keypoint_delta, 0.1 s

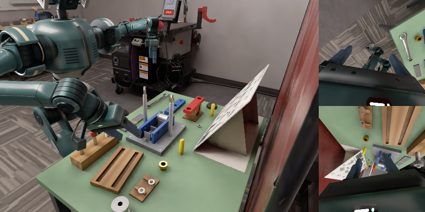R -88 358 468, 51 79 36, -85 40 33, 60. L -38 341 1214, 0 100 0, 22 0 -98, 110. Base. Camera 522, 1 49 87, 100 -1 0

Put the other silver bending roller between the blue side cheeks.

R487513477509491494517488514 L500500500 B500500500
